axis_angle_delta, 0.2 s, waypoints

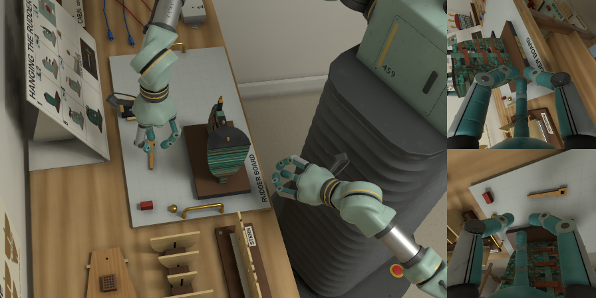R 557 -273 135, 6 10 -99, -95 -30 -9, 26, tips 0 -21 147, 18 11 146, -18 10 147. L 346 -61 100, 6 -83 -55, -73 34 -60, 9, tips 0 12 146, 11 -6 147, -11 -6 147. Base. Camera 975 382 1215, -41 -42 -81, -80 60 9

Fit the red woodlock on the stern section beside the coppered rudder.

right position: 4.2 4.7 -3.2; rotation: -0.34 0.13 0.93 11.0; gripper: 2.7; thumb: 0.0 0.0 0.0; index: 0.0 0.0 0.0; middle: -0.1 0.0 0.0
left position: 0.0 0.0 0.0; rotation: -0.58 0.74 -0.33 0.1; gripper: 0.9; thumb: 0.0 0.1 0.0; index: 0.0 0.0 0.0; middle: 0.0 0.0 0.0
base: 0.0 0.0 0.0
